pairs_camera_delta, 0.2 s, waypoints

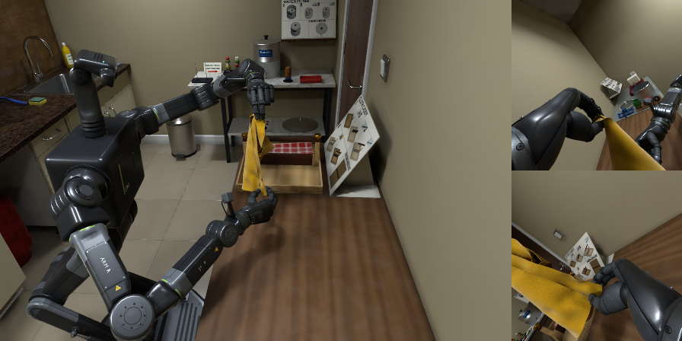R 21 68 1124, 5 -47 88, 100 -1 -6, 11, tips 15 35 124, 23 62 125, 6 61 125, -10 40 61, -21 40 55. L 10 -164 1061, 15 98 -16, -11 17 98, 0, tips 15 -41 123, 23 -55 124, 6 -55 125, -10 -43 56, -22 -42 51. Base. Camera 833, -4 -84 -54

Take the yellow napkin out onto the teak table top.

R: position x=+0 y=+0 z=+0 grip=+1 thumb thumb_x=+0 thumb_y=+0 thumb_z=+0 index index_x=+1 index_y=+0 index_z=+0 middle middle_x=+0 middle_y=+0 middle_z=+0 ring ring_x=+0 ring_y=+0 ring_z=+3 little little_x=+0 little_y=-1 little_z=+1 | L: position x=+0 y=+0 z=+0 thumb thumb_x=+0 thumb_y=-9 thumb_z=-3 index index_x=-1 index_y=+4 index_z=-2 middle middle_x=+0 middle_y=+5 middle_z=-2 ring ring_x=-1 ring_y=+0 ring_z=-1 little little_x=+1 little_y=+1 little_z=+1 | base forward=+0 left=+0 turn_left=+0.0
